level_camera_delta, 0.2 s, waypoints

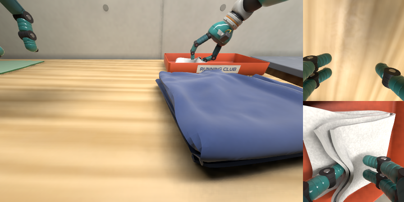R 205 108 531, -51 83 24, -84 -54 9, 26, tips 0 -22 145, 12 21 146, -12 21 146. L -244 21 218, 8 100 -5, -10 6 99, 62, tips 0 40 146, 12 -39 147, -12 -39 147. Base. Head 0 32. Camera 154, 0 53 85, 100 0 0

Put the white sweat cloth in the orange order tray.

R502502500500500500492t500504500i500496500m500496500 L500500500500500500501t500500500i500500500m500499500
